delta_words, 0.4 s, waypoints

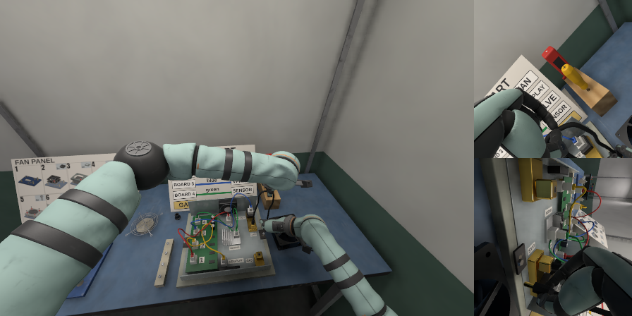R 117 575 381, -10 67 73, -99 -3 -10, 1, tips 13 29 104, 14 47 105, 5 37 60. L 104 409 385, 1 100 0, 12 0 -99, 0, tips 15 -32 91, 16 -46 92, 5 -37 53. Base. Camera 644, 0 57 82, 100 0 0

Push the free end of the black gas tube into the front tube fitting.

R up 2 near 4 tipaway 1 close 1t501512496i502489496m500500496 L left 2 near 2 cw 5 open 1t501493496i501507496m500500500 B500500500
